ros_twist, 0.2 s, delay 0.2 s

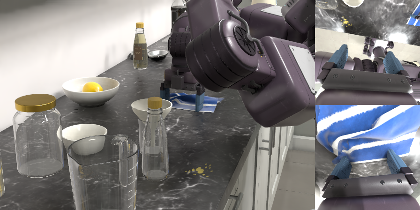R 605 12 14, 1 -1 -100, -100 9 -1, 94. L 456 266 287, 0 0 -100, 0 -100 0, 94. Camera 195 1401 488, 31 -90 -31, -94 -33 -1

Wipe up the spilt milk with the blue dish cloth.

right_twist: {linear: {x: -0.006, y: 0.028, z: 0.000}, angular: {x: 0.00, y: 0.00, z: 0.00}}
right_gripper: {position: 0.094}
left_twist: {linear: {x: 0.000, y: -0.003, z: 0.000}, angular: {x: 0.00, y: 0.00, z: 0.00}}
left_gripper: {position: 0.094}
